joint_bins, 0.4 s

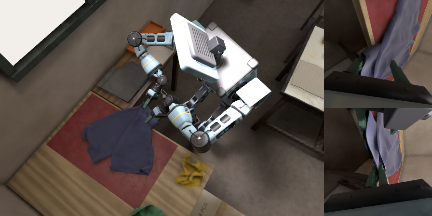R joints 112 48 -122 138 -6 -74 14, 473 -156 40, 84 21 -50, 48 12 87, 6. L joints 110 9 -103 110 -149 86 11, 501 -47 40, 70 -10 -71, 70 -11 71, 72. Torso joints 381. Base. Camera 755 440 1364, -25 -36 -90, -82 58 0

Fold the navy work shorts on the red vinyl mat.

128 128 128 128 128 128 128 16 127 127 123 131 125 129 134 116 128 128 128 128
